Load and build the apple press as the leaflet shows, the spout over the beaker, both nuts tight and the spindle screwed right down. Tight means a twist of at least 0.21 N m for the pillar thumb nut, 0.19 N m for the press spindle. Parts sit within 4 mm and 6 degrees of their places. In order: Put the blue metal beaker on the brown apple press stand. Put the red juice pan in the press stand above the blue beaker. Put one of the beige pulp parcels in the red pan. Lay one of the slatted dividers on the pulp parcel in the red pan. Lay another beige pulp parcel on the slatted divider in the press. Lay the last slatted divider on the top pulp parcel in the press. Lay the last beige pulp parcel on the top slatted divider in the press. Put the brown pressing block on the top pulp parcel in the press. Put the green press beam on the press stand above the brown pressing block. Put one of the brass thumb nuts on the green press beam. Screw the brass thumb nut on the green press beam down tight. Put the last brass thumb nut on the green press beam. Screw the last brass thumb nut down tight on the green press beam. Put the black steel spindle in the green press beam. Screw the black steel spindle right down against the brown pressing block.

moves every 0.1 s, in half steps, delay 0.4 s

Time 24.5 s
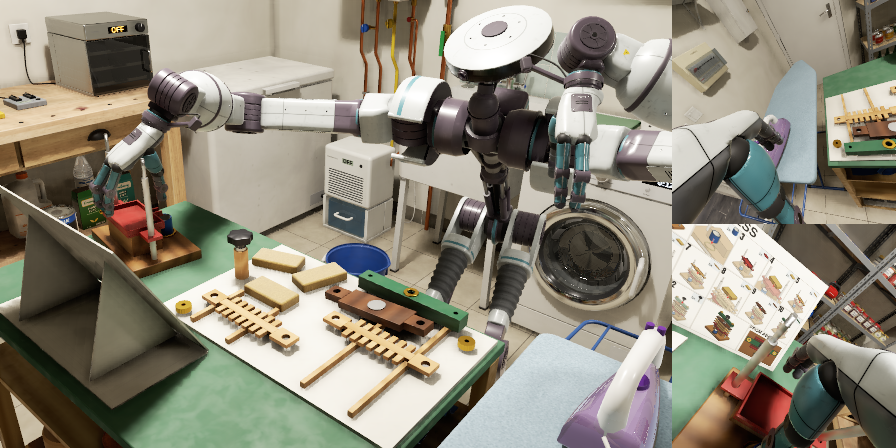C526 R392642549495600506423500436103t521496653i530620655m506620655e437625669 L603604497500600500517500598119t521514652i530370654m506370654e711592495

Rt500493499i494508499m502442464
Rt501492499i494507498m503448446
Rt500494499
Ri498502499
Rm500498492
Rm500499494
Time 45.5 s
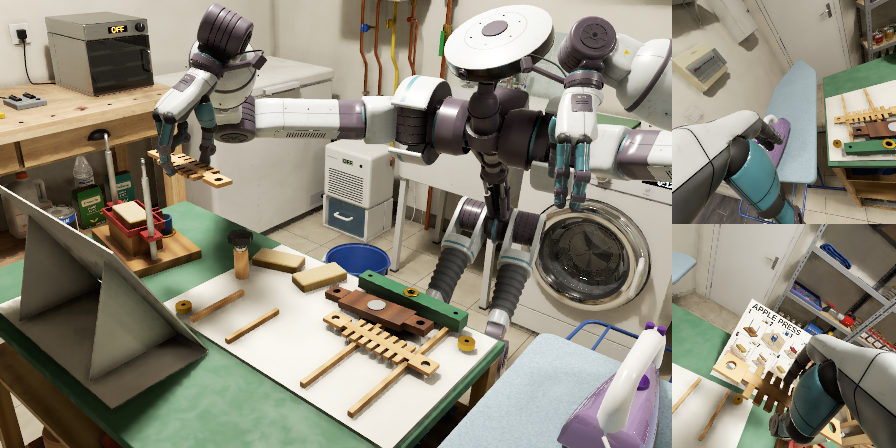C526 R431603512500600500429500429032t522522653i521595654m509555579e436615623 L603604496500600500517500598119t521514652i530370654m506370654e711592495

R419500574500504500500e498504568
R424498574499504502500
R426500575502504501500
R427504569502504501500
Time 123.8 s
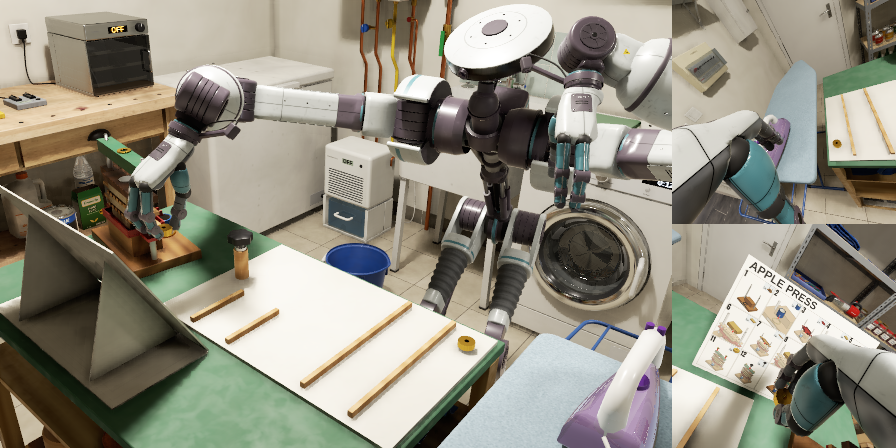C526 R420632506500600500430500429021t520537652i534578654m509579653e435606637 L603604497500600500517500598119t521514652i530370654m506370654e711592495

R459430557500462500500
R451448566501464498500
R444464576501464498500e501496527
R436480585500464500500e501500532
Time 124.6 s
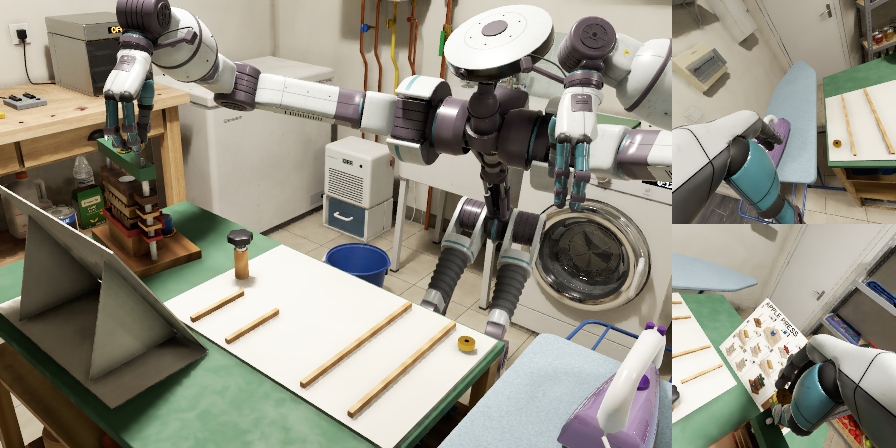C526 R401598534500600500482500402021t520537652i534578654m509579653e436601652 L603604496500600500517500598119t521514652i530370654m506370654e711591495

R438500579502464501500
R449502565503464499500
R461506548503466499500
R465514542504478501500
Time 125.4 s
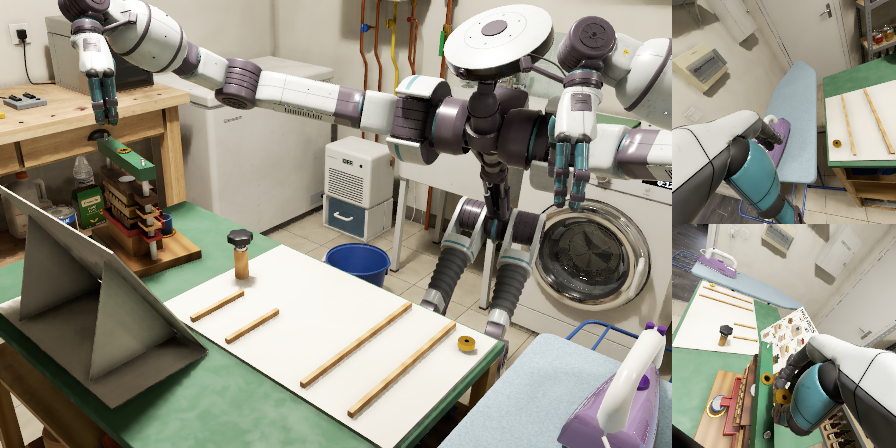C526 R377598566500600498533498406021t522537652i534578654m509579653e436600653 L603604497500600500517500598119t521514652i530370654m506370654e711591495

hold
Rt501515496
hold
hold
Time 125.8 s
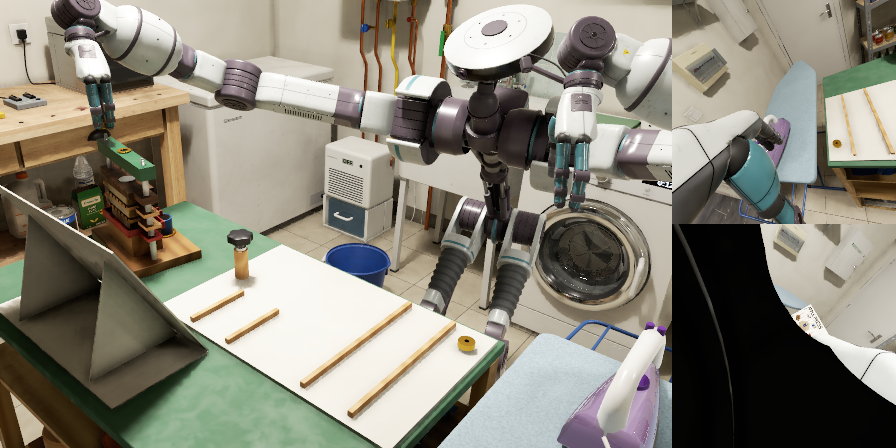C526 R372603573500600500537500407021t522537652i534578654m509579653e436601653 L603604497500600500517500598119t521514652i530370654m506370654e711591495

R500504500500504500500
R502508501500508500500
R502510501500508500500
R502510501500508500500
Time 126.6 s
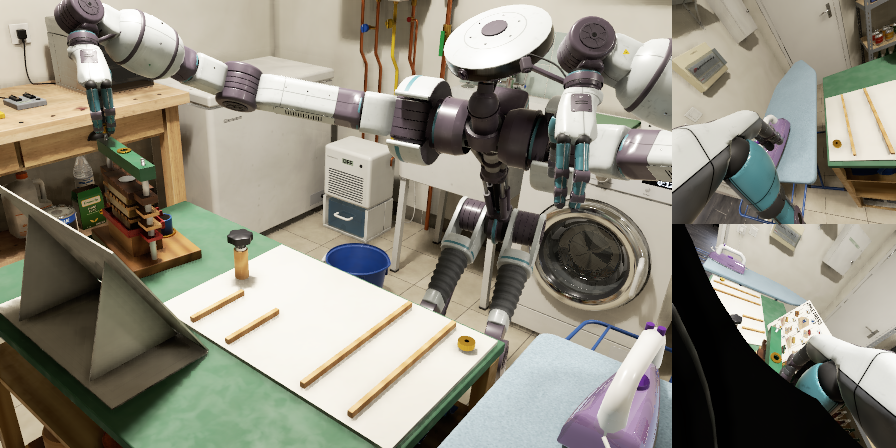C526 R372606574500600500533500406021t521537652i534578654m509579653e436603656 L603604497500600500517500598119t521514652i530370654m506370654e711591495

R500508500
R500506500
hold
hold
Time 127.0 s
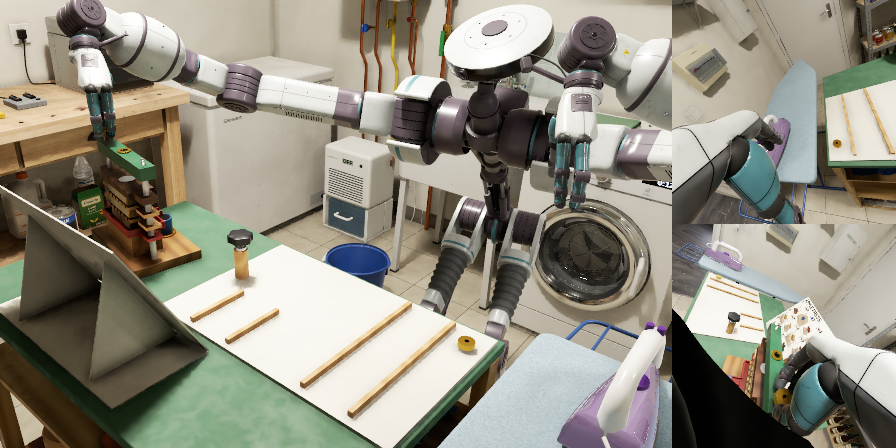C526 R372608574500600500531500405021t521537652i534578654m509579653e436605658 L603604497500600500517500598119t521514652i530370654m506370654e711591495

R500500500500500500500
hold
hold
hold
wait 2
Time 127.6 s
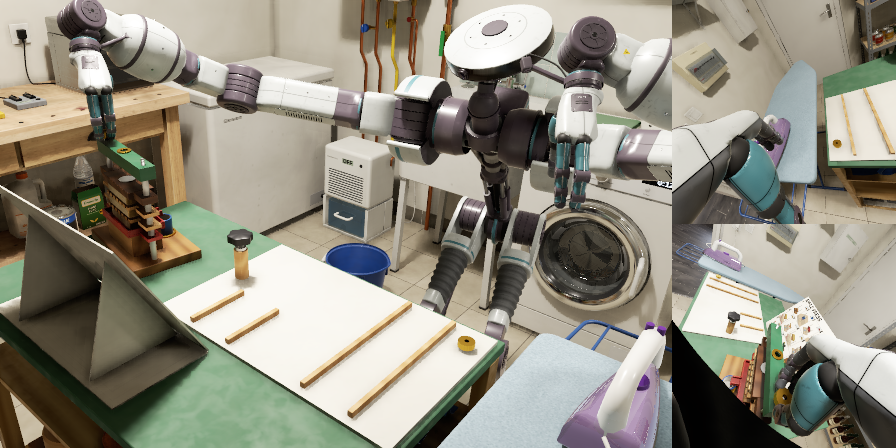C526 R372609574500600500531500405021t521537652i534578654m509579653e436605659 L603604497500600500517500598119t521514652i530370654m506370654e711591495

R499502502500542500500t503514497m500495499
R499502502500584500500t502512497i499492498m500496499
R499500504500598500500i499493498m500497499
R501502503497596501500
R501502503499594502500t502511498
R501500503499596502500e509500533
R499502502499598502500t502510498
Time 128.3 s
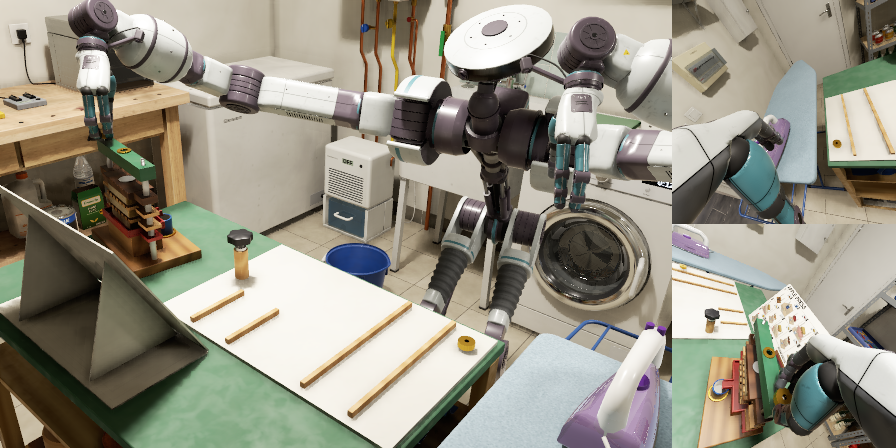C526 R372609573500600501501501400021t521537653i534578654m509579654e437608667 L603604496500600500517500598119t521514652i530370654m506370654e711591495

R501502503499600502500
R499502502502602501500
R500502500502606501500e488482442
R502502501503604502500t501508498i498493498m500496499
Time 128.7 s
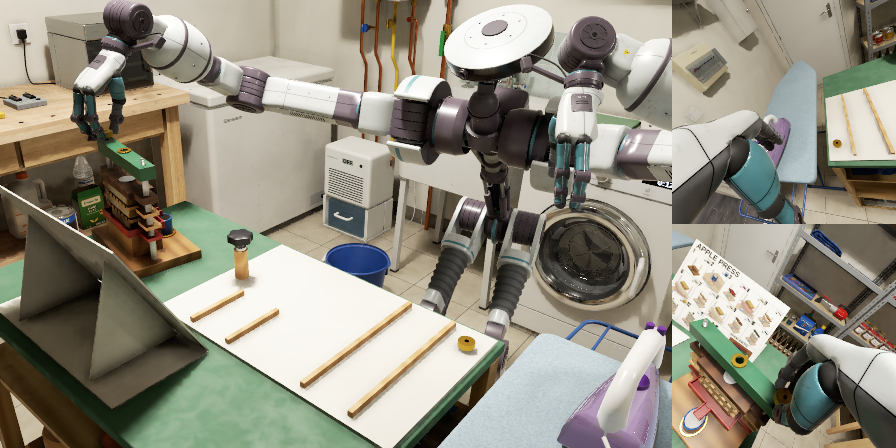C526 R373609573501600501435501424021t521537653i534578654m509580654e439610678 L603604496500600500517500598119t521514652i530370654m506370654e711591495

R501500503503568502500t501503499i499497499m500499499
R501502503504518501500t499500500i500501500m500501500
R501502503503460499500t500499500
R499500504500416500500i500501500m500501500
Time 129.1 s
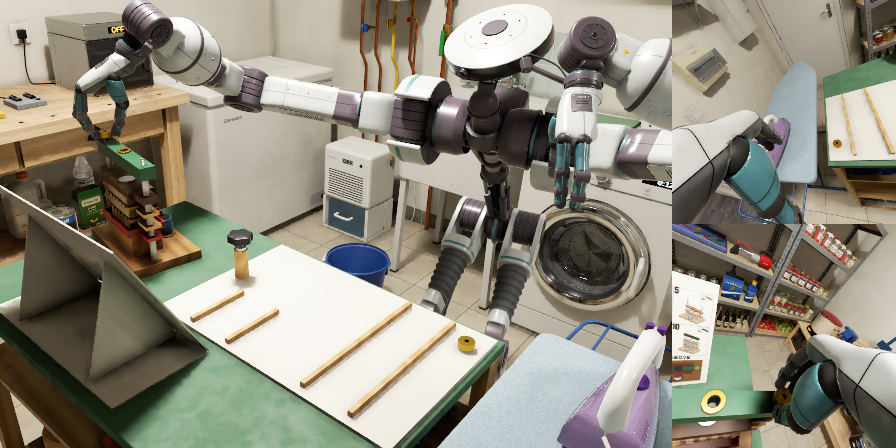C526 R373609573501600499401501489021t521538653i534579654m509580654e438608671 L603604496500600500517500598119t521514652i530370654m506370654e711591495

R499498504500398500500t500499500m500501500e515516570
R499500504498396499500t500498500i500502500m500503500
R499500502497398501500t500495500i500504499m500505500
R499498502496402499500t500495500i499504499m500505500
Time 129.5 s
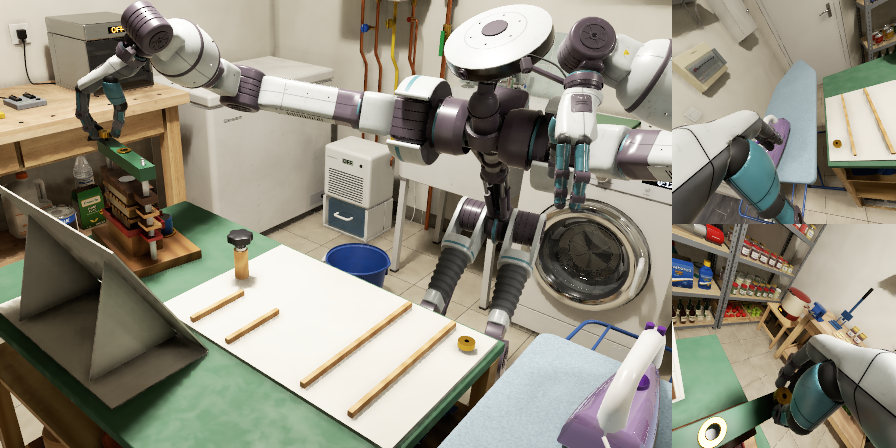C526 R373609573501600500400501506024t521536653i534581655m509581654e437607667 L603605496500600500517500598119t521514652i530370654m506370654e711591495

R497498501497404498500i499503500m500502501e500496493
R496500502497406498500t500498500i499501501
R496498499498406499500t500504500i500499500m500499500
R497500498498402499500t500505500i500495500m500495500
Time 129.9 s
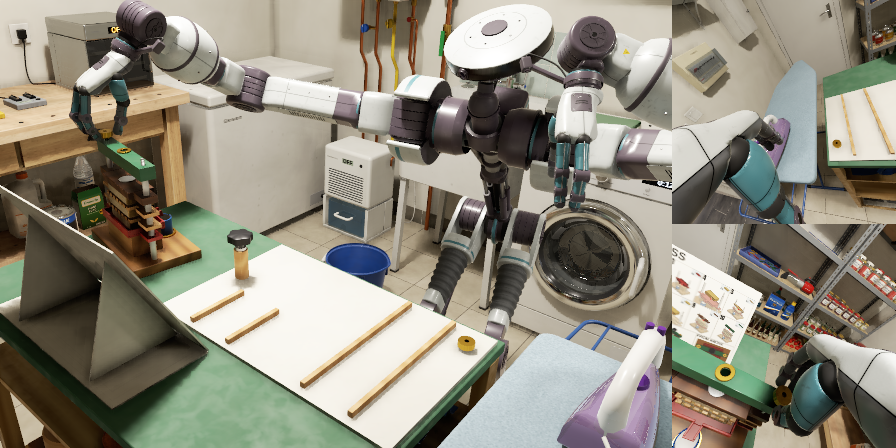C526 R373609574500600502430501429032t521533653i534585654m509585654e440610678 L603604497500600500517500598119t521514652i530370654m506370654e711591495

R499500497499406497500i500492500m500495500e488476410
R499500497499440497500t500504500i500496500m500495500
R501498498500482500500t500503500i500495500m500500499
R502498504502534501500t500501500i500499500m500499500
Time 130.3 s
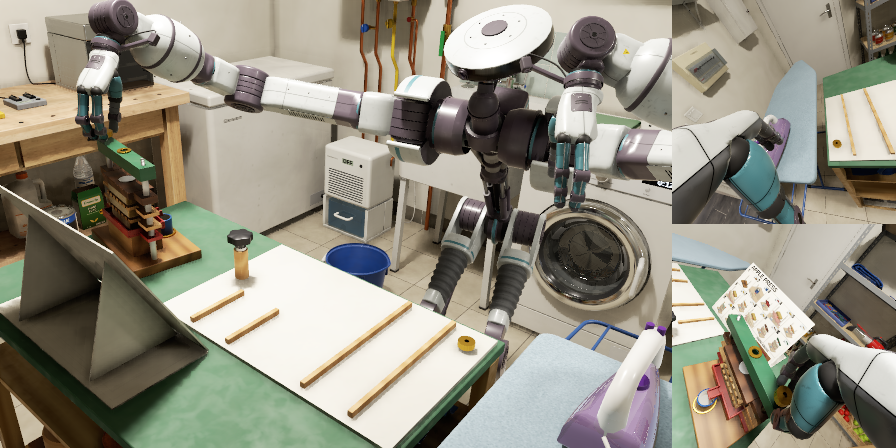C526 R372609574499600501484501401035t521531653i533587655m509586655e438609672 L603604497500600500517500598119t521514652i530370654m506370654e711591495

R502498504501578498500t501505498i500497499m500497499
R501498503498596499500t501510497i499495498m500494498
R499498502499596502500t501510497i499494498m500493497
R500498500499594502500i499493499m500492498
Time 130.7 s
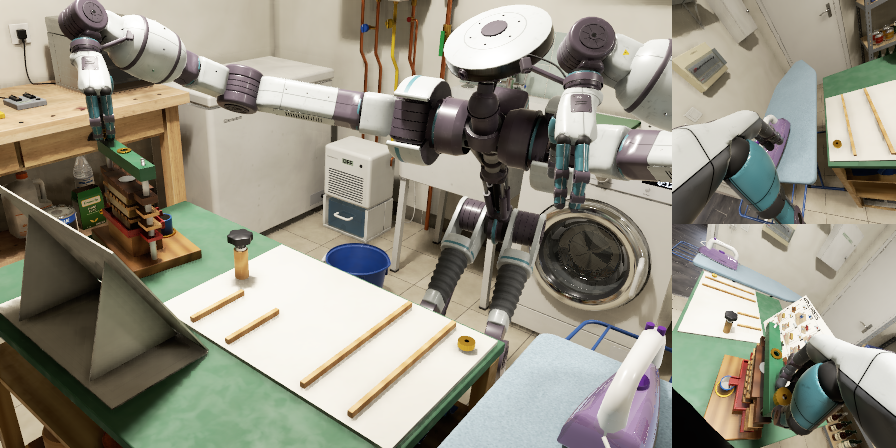C526 R372609573500600500528500404025t521535653i534580655m509581654e436606661 L603605496500600500517500598119t521514652i530370654m506370654e711591495

R502498501499592502500e511502534
R502498501499592502500i499494498
R501498503499596502500t501510498
R501498503501600503500
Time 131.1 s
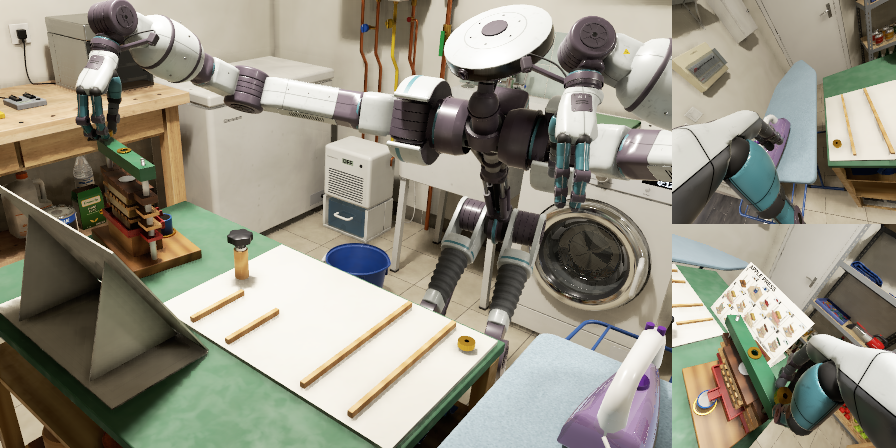C526 R372609574501600501466501406023t522538652i534580654m509581654e439609675 L603604497500600500517500598119t521514652i530370654m506370654e711591495

R499498502502606501500e489480445
R500498500502606501500t499508498m499494498
R502498501503570502500t499504499i499498500m500498499
R501500503504522501500t500501500i500501500m500501500
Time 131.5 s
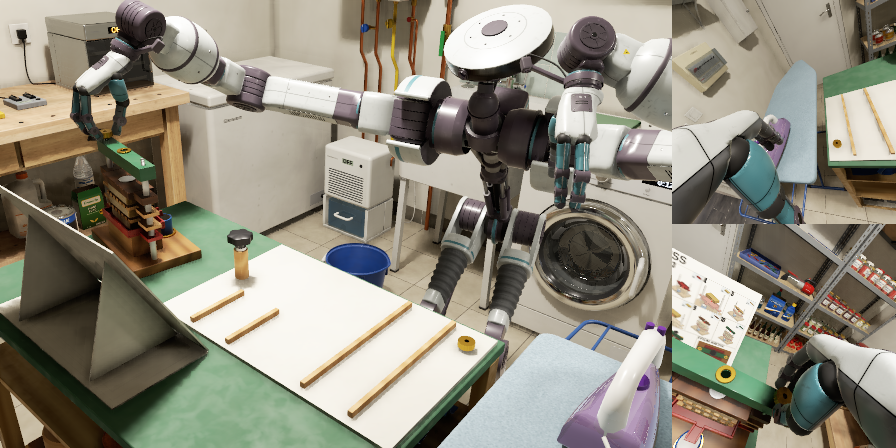C526 R373609573501600500413501450022t522537652i534579654m509581655e439609677 L603604496500600500517500598119t521514652i530370654m506370654e711591495

R499498504503466499500t501500500
R499500504502418501500i500501500m500501500
R499500504500396500500t500499500i500501500m500502500
R499498502498394499500t499498500i500502500m500503500e516508559
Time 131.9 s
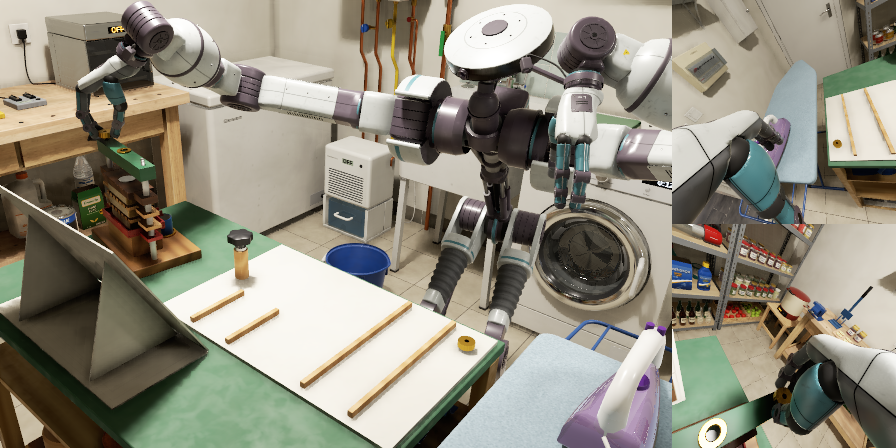C526 R373609573500600499401500517023t523537653i534580654m509580655e437606666 L603605496500600500517500598119t521514652i530370654m506370654e711591495

R501498498498396499500t499496499i500503499m500505500
R501498498496400499500i500503499
R498500499496402499500t500498500m500502500
R496500502497404498500t499498501
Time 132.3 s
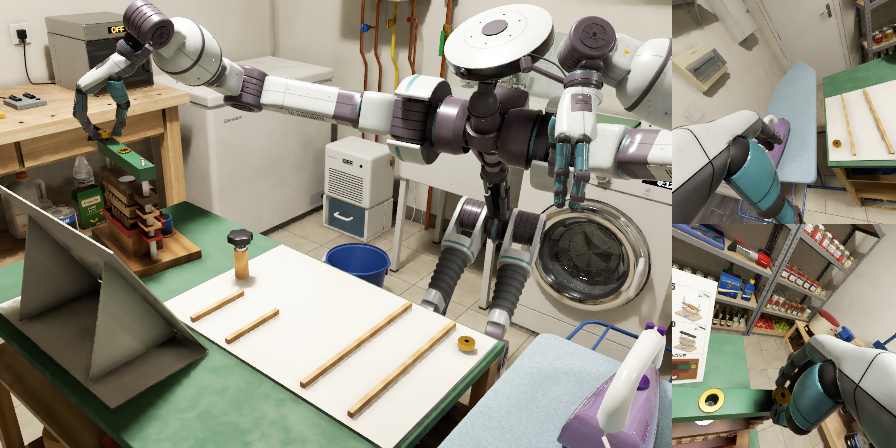C526 R372609574500600501408501462027t524536653i535584655m509582655e439609677 L603604497500600500517500598119t521514652i530370654m506370654e711591495

R497500501497404498500t498500501i499500501m500497500
R498500496498402499500t499504501i499496501m500495500
R498500496498406499500t499505500i499492501m500495500e487476412
R501500496498434499500t500505500i500495500m500500499
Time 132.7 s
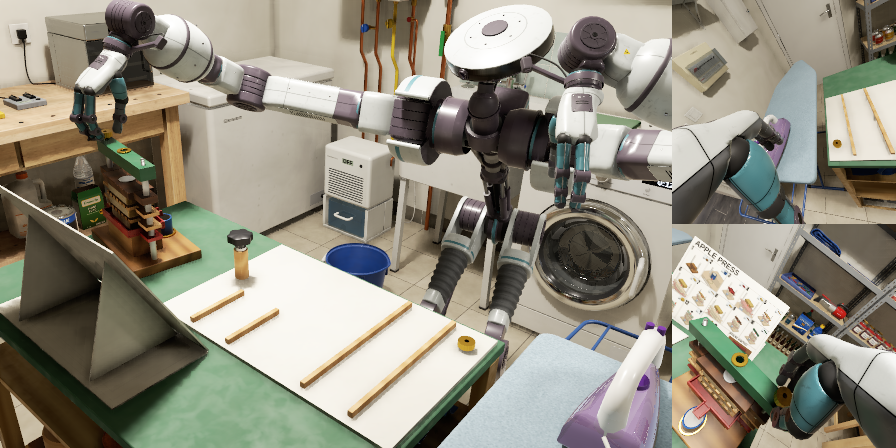C526 R373609574500600501457501410034t523532653i535586654m509586655e439609676 L603604497500600500517500598119t521514652i530370654m506370654e711591495

R501498498t500505500i500494500m500502500
R502498501500530500500t500504499i500498499m500498499
R499498502500576500500t501508498i499496499m500494499
R502500501500594500500t501513496i499495498m500492498
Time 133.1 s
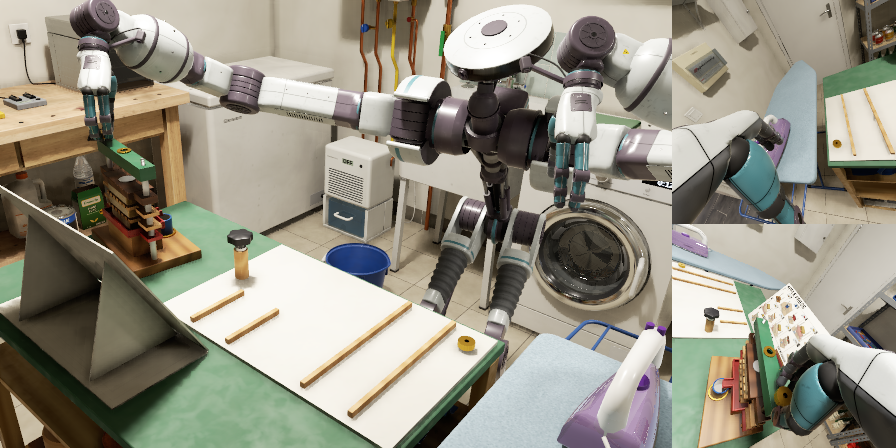C526 R372609574500600500518500402028t522534654i534583655m509583655e437607664 L603604497500600500517500598119t521514652i530370654m506370654e711591495

R502500501499594502500t501510497i499493498
R502500501499594502500e515504556
R500498500497594501500
R500498500498592503500m499494498
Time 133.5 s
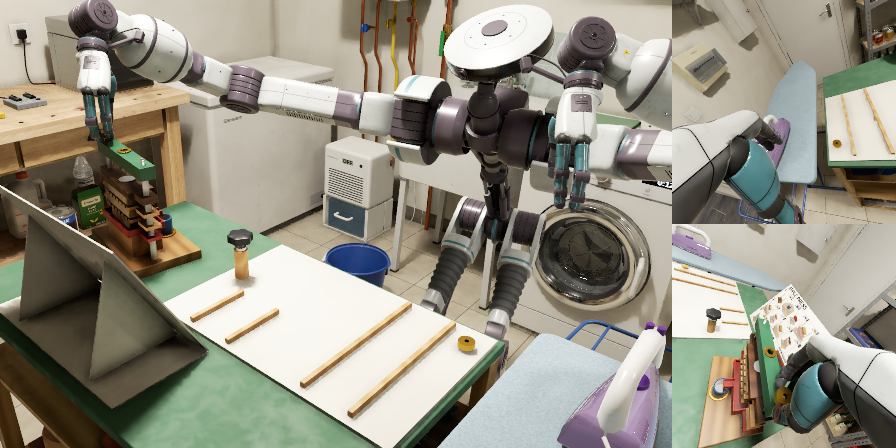C526 R372609574500600501494501400023t521538653i534581655m509582654e438609671 L603604497500600500517500598119t521514652i530370654m506370654e711591495

R500500500499596502500
R500500500502600501500
R500500500502604501500e490480447
R500500500502606501500m500496499
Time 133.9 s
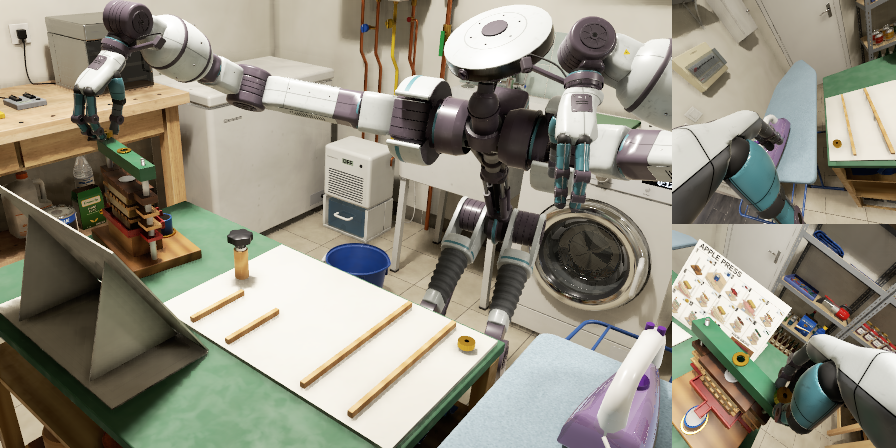C526 R373609574501600501437501422022t521538653i534580655m509581654e440609678 L603604496500600500517500598119t521514652i530370654m506370654e711591495

R500498500503574502500t500504499i499497499m500498499
R500500500503528502500t500501500i500501500m500501500
Rt501500500
Rt501500500i500501500m500501500
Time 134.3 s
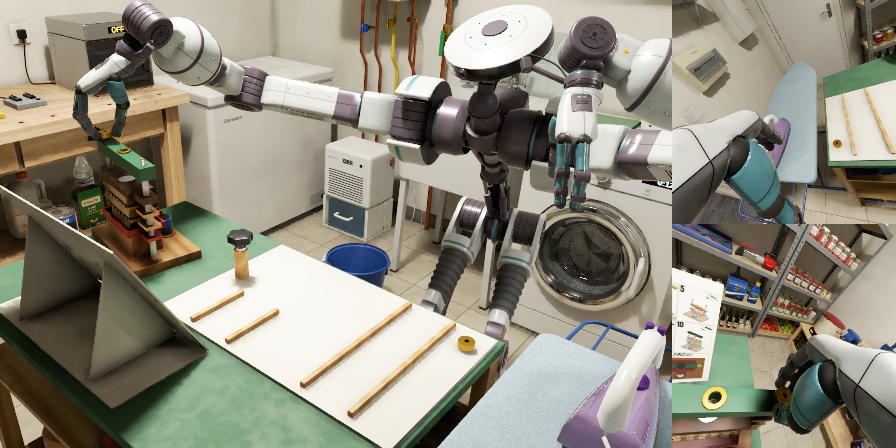C526 R373609573501600499401501486021t522538653i534580655m509580654e438607672 L603604496500600500517500598119t521514652i530370654m506370654e711591495

Rt499500500i500501500m500502500
Rt499499499i500502500m500503500
Rt499495499i500505500m500505500
Rt499494500
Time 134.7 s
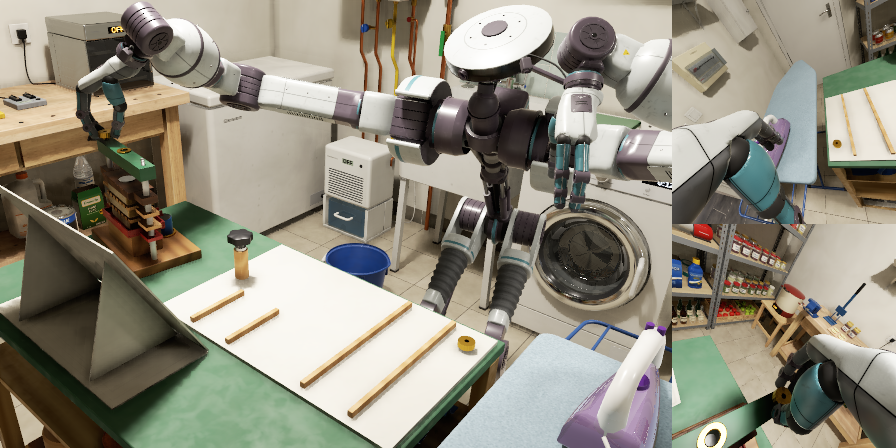C526 R373609574500600499402500519024t523536653i535581655m509581654e437606665 L603604496500600500517500598119t521514652i530370654m506370654e711591495

Ri499502500
R500500500500478500500m500501501
R498500499500436500500
R499500502500406500500
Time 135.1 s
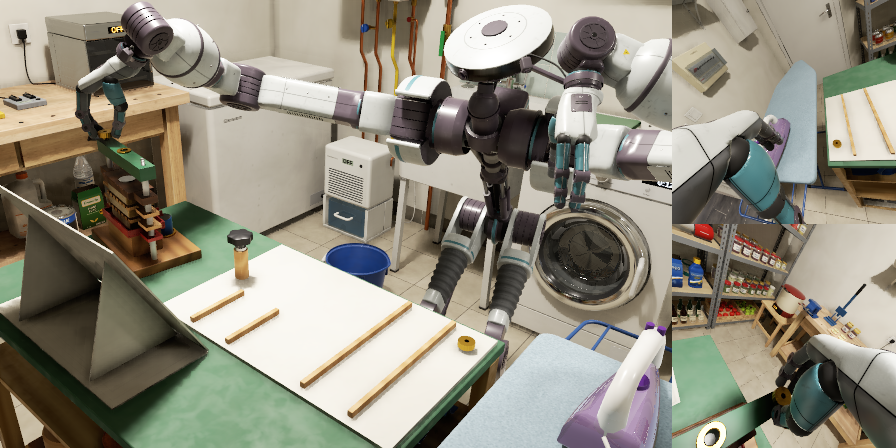C526 R373609574500600500402500518029t522534653i535584655m509584654e437606665 L603604496500600500517500598119t521514652i530370654m506370654e711591495

R499498504498396499500
R498498503497396498500e512508547
R497498501497400498500
R498498499496404499500
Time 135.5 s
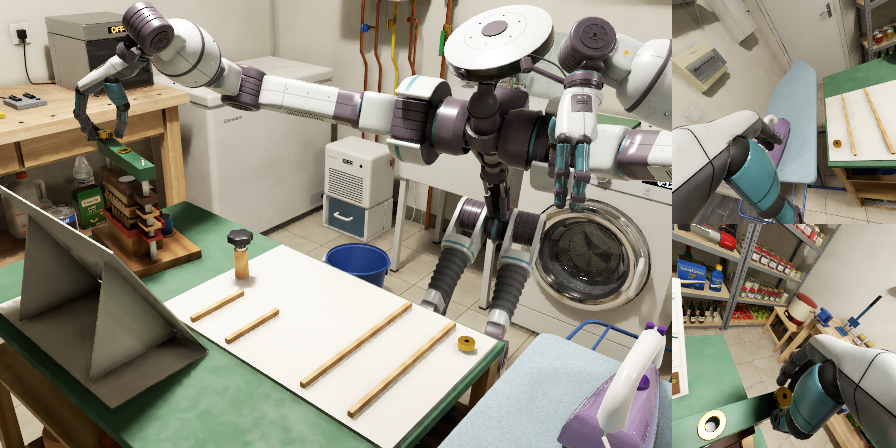C526 R373609573500600501400500497036t521529653i534586655m509587655e438607669 L603605496500600500517500598119t521514652i530370654m506370654e711592495

R497502501497406498500
R497500501497406498500t500501500i500499500m500499500
R498500499498404499500t500504500i500495500m500495500e488484439
R498500499498402499500t500508500i500494500m500494500
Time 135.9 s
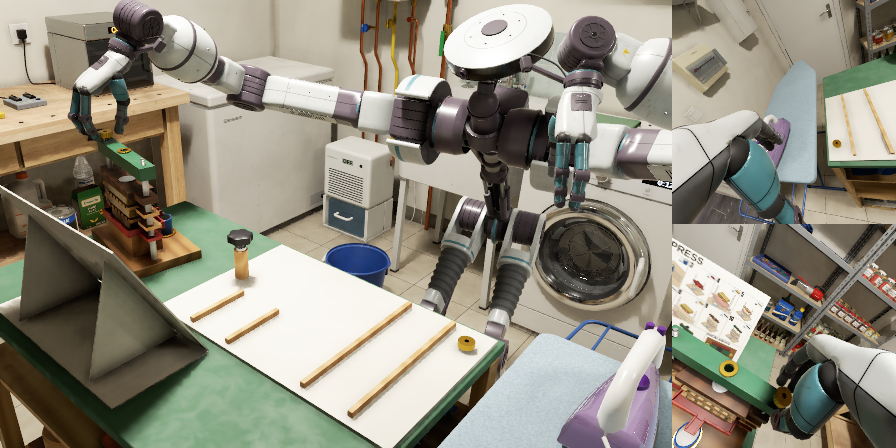C526 R373609574500600502430501428037t521529653i534586655m509587655e440609678 L603604497500600500517500598119t521514652i530370654m506370654e711591495

R498496499498422499500t500505500i500494500m500494500
R499500497501458498500t500504500i500494500m500499500
R500498500501508498500t500501499i500499499m500499499
R499498502501560498500t501506498i499498499m500497498
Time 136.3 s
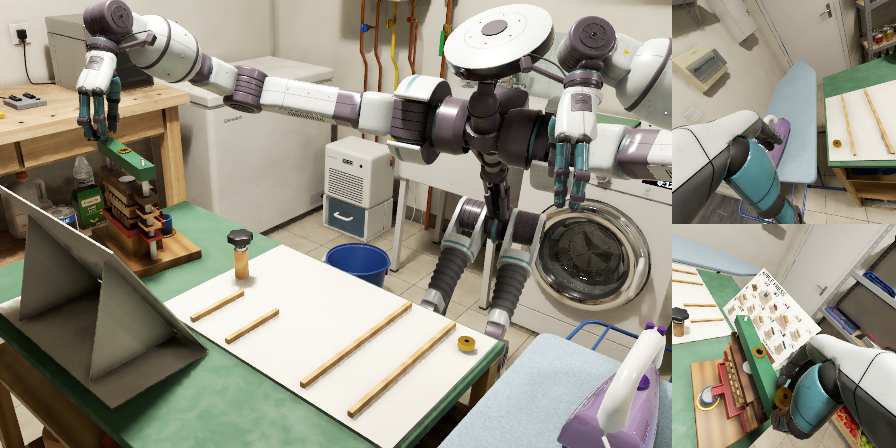C526 R372609574499600501494501400034t521531653i534584655m509585655e438608670 L603604497500600500517500598119t521514652i530370654m506370654e711591495

R501498503500590500500t501512497i499497499m500495498e513514585
R503498502499596502500t501512497i499494498m500495498
R503498499499594502500m500495498
R503498499499592502500i499493498m500494498
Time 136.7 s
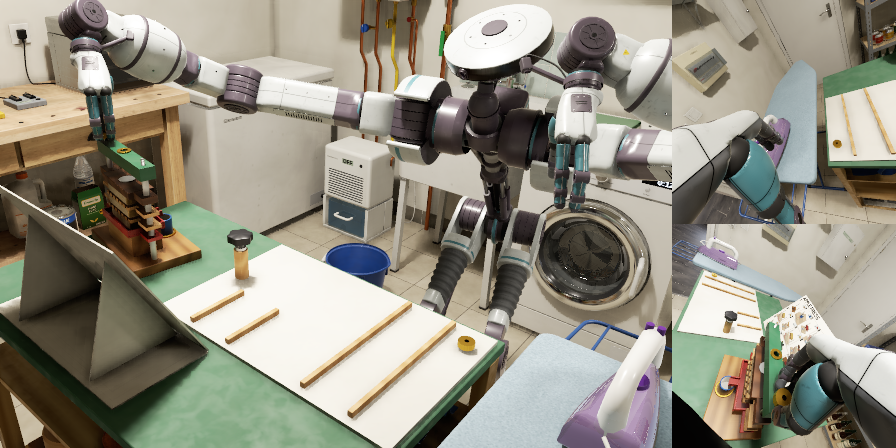C526 R372609573500600500525500403025t521534653i534578655m509581655e436606661 L603605496500600500517500598119t521514652i530370654m506370654e711591495

R503498499499592502500t502510498
R503498499499596502500
R503498499499598502500e496488478
R503498499501602503500
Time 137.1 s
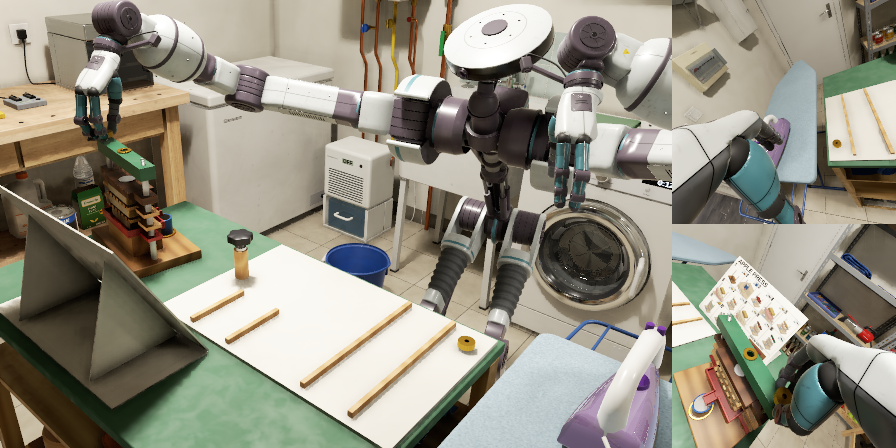C526 R372609574501600501450501413022t521537652i534579654m509580654e439609678 L603604497500600500517500598119t521514652i530370654m506370654e711591495

R503498499502608501500
R501498498502592501500t501506499i499496499m500497499e490478433
R501498498503548502500t500501500i500499500m500499500
R502498501504494501500t500499500i500501500m500501500
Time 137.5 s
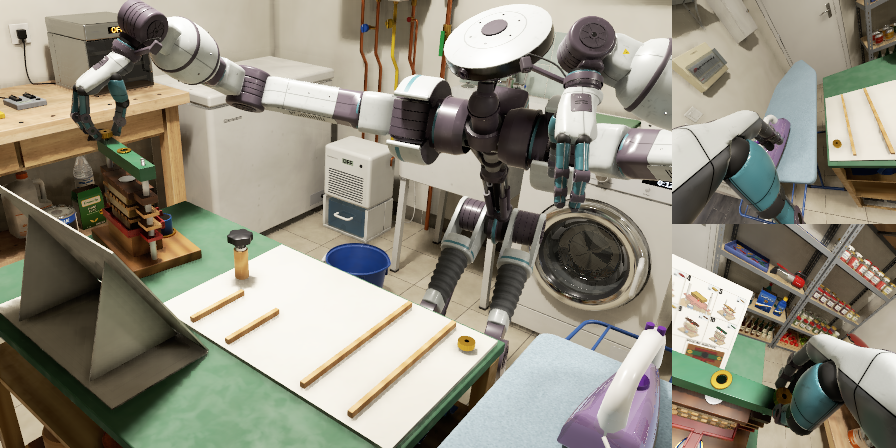C526 R372609573501600500409501459022t521537653i534579654m509580654e439609676 L603604497500600500517500598119t521514652i530370654m506370654e711591495

R501498503503440499500
R501500503500406500500t500499500i500501500m500501500
R501500503500396500500t500499500i500501500m500501500
R499500502498396499500t500496500i500504500m500505500e513512549
